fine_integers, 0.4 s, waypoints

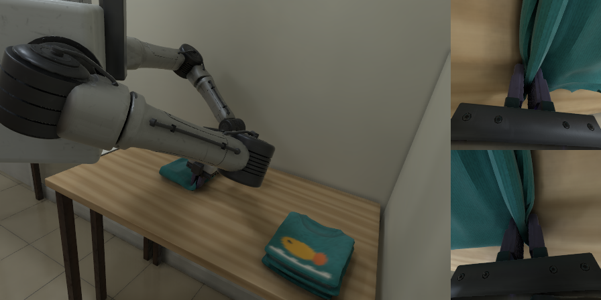R 337 201 19, -16 13 -98, 76 -62 -21, 11. L 428 309 19, -16 13 -98, -76 62 21, 10. Base. Camera 189 -672 533, 23 89 -40, 97 -20 12
33732,20051,1940,-26661,-12637,1265,1129,42756,30914,1857,12994,-27443,-2910,1030,0,0,0

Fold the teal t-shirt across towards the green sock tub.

33119,20197,1614,-26653,-12621,1390,636,42196,31256,1607,12998,-27442,-2915,650,-2,0,1
